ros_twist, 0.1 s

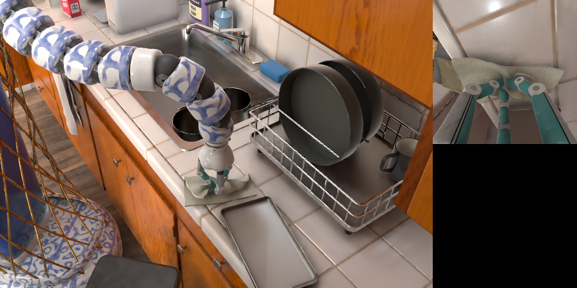R 780 -229 29, 0 0 -100, 100 -6 0, 8, tips 0 -10 146, 11 6 147, -12 5 146. Camera 949 -1081 964, -14 73 -67, 98 19 0

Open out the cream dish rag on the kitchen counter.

twist: {linear: {x: 0.016, y: -0.017, z: 0.001}, angular: {x: 0.00, y: 0.00, z: 0.00}}
gripper: {position: 0.027}
thumb: {thumb_x: 0.000, thumb_y: -0.112, thumb_z: 0.001}
index: {index_x: 0.084, index_y: 0.055, index_z: -0.006}
middle: {middle_x: -0.079, middle_y: 0.056, middle_z: -0.004}
